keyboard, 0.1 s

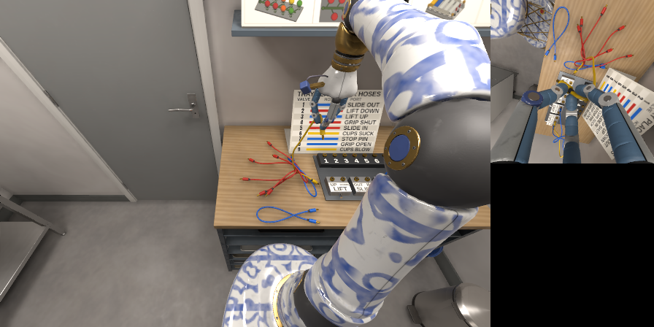R 218 344 444, 0 100 0, 18 0 98, 9, tips 0 -16 149, 11 8 149, -7 3 147. Base. Head 0 50. Camera 733, 0 77 64, 100 0 0

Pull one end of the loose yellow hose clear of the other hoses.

> x9
